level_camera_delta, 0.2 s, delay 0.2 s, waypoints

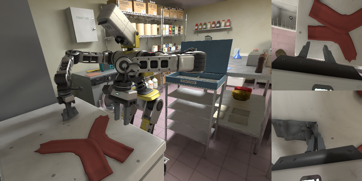R -415 374 706, -4 100 3, 73 4 -68, 8. L -74 283 457, -12 98 -13, -73 1 68, 45. Base. Camera 1266, -2 34 94, 100 6 0

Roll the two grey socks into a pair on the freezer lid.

R485485520479505478499 L500499500500499501500 B500500500
